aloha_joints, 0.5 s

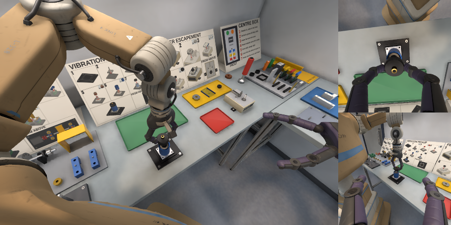R joints 59 50 -45 98 -64 44 141, 369 -129 261, -16 95 -26, 99 15 -5, 126, tips 0 -74 146, 0 74 147. L joints 110 21 -111 116 -70 10 147, 336 169 109, 0 0 -100, -80 61 0, 40, tips 0 28 146, 0 -28 146. Torso joints 530. Base. Camera 92 31 549, 62 28 -73, 41 -91 0
[1.926, 0.360, -1.941, 2.033, -1.214, 0.172, 2.565, 0.31, 0.000, 0.028, 0.146, 0.000, -0.028, 0.146, 1.036, 0.867, -0.785, 1.711, -1.114, 0.760, 2.457, 1.00, 0.000, -0.074, 0.146, 0.000, 0.074, 0.147, 0.530, 0.000, 0.000, 0.000]

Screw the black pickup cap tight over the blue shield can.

[1.906, 0.346, -1.935, 2.039, -1.207, 0.158, 2.677, 0.19, 0.000, 0.002, 0.136, 0.000, 0.009, 0.130, 1.035, 0.868, -0.784, 1.713, -1.114, 0.759, 2.458, 1.00, 0.000, -0.074, 0.146, 0.000, 0.074, 0.147, 0.530, 0.000, 0.000, 0.000]
